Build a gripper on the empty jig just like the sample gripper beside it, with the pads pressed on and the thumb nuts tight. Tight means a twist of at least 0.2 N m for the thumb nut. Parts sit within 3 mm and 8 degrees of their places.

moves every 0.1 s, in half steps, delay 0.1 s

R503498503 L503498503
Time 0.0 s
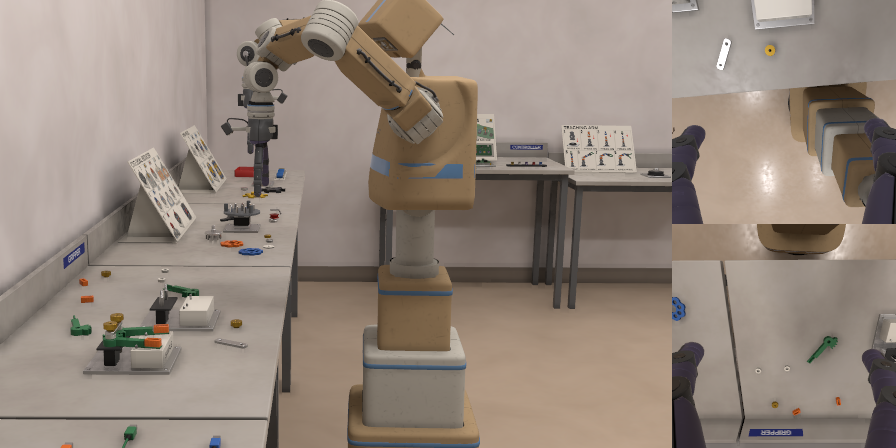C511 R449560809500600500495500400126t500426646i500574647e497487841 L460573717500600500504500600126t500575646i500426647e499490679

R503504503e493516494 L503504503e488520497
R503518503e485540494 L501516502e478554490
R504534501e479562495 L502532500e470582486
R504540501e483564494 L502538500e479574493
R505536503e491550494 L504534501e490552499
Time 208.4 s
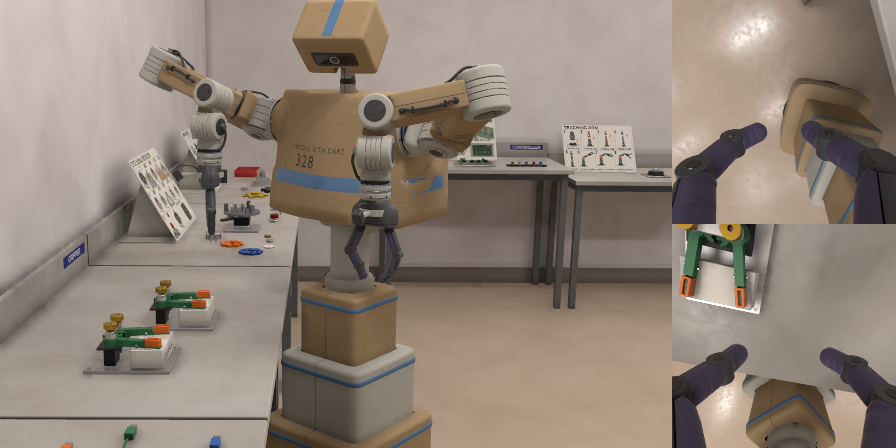C511 R428602748500600500483500598059t500462646i500538646e396511785 L519605650500600500410500543027t500522646i500478646e570518653

done
